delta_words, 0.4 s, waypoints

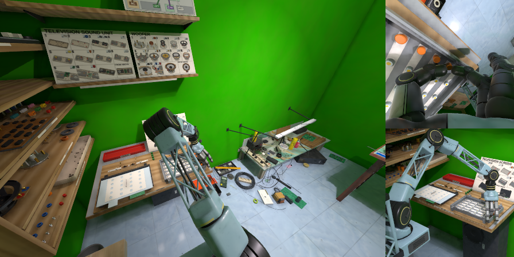R 58 802 761, 24 96 -15, 83 -28 -48, 7, tips 0 -17 158, 30 95 176, 0 13 160, -30 95 176. Base. Camera 838, 0 54 84, 100 0 0

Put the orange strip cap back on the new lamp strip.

R down 10 close 7t500509494i500500500m500486492r500500500 B500500500
